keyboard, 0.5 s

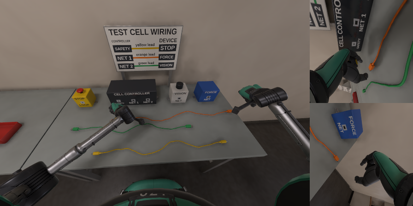R 503 399 382, 68 72 12, -15 -3 99, 26, tips 15 19 125, 15 75 125, 6 43 74, -10 40 66, -21 39 59. L -245 514 358, -68 73 -4, 4 -1 -100, 26, tips 15 -19 125, 15 -75 125, 6 -43 75, -10 -40 66, -21 -39 59. Base. Head -2 43. Camera 563, 0 74 67, 100 0 0

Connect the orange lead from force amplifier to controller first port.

R> f13 s8 k2 e1 j1 L> x1
